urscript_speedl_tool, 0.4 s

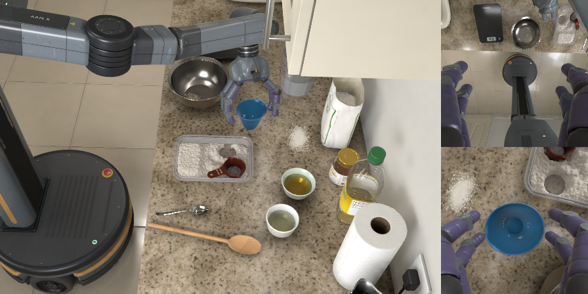R 117 1119 995, 10 91 -40, -97 0 -24, 113, tips 22 -66 176, 22 66 176, -22 66 176, -22 -66 176. L -111 646 1189, 0 100 0, -2 0 -100, 151, tips 22 88 176, 22 -88 176, -22 -88 176, -22 88 176. Camera 2087, 2 79 61, 100 -2 0

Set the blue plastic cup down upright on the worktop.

speedl(in_tool([0.013, 0.000, -0.025, 0.00, 0.00, 0.00]), a=5) # right
rq_move(26) # right
set_thumb([0.000, -0.036, 0.000]) # right
set_index([0.000, 0.037, 0.000]) # right
set_middle([0.000, 0.040, 0.001]) # right
set_ring([0.000, -0.039, 0.001]) # right
speedl(in_tool([0.000, 0.000, 0.000, 0.00, 0.00, 0.00]), a=5) # left
rq_move(0) # left
set_thumb([0.000, 0.000, 0.000]) # left
set_index([0.000, 0.000, 0.000]) # left
set_middle([0.000, 0.000, 0.000]) # left
set_ring([0.000, 0.000, 0.000]) # left
